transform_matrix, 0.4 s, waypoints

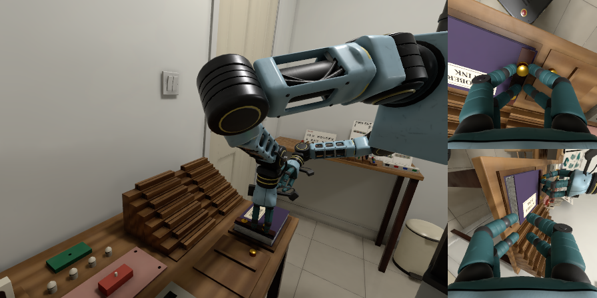R 406 32 90, -25 85 -47, -13 45 88, 12, tips 18 -14 131, 19 14 131, -19 14 131, -19 -14 131. L 282 252 62, 0 0 -100, -70 72 0, 14, tips 19 15 131, 19 -15 131, -19 -9 129, -19 10 129. Base. Camera -101 684 454, 78 -56 -28, -56 -83 8
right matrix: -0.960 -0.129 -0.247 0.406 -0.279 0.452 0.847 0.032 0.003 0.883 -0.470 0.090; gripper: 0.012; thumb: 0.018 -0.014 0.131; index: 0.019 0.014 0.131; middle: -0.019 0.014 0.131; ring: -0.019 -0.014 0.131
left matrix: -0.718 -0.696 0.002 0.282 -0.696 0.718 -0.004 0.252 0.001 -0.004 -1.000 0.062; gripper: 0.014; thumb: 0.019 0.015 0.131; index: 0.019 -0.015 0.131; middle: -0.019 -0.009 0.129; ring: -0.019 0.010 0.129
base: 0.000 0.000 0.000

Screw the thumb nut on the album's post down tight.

left matrix: -0.008 -1.000 0.003 0.269 -1.000 0.008 -0.002 0.258 0.002 -0.003 -1.000 0.062; gripper: 0.027; thumb: 0.019 0.022 0.131; index: 0.019 -0.022 0.131; middle: -0.019 -0.017 0.130; ring: -0.019 0.017 0.130
